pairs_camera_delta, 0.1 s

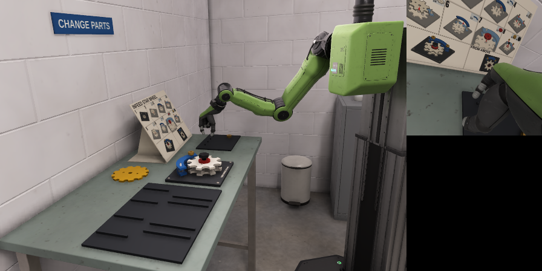R 21 -13 1500, 4 97 23, -72 -13 68, 25, tips 15 19 124, 15 75 126, 6 43 74, -10 40 66. Base. Camera 512, -5 -96 -29

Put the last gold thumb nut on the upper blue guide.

position x=+28 y=-16 z=+48 rotation rx=+5.2 ry=+5.3 rz=-2.8 grip=-1 thumb thumb_x=+0 thumb_y=+0 thumb_z=+0 index index_x=+0 index_y=+1 index_z=+0 middle middle_x=+0 middle_y=+0 middle_z=+0 ring ring_x=+0 ring_y=+0 ring_z=+0 | base forward=+0 left=+0 turn_left=+0.0
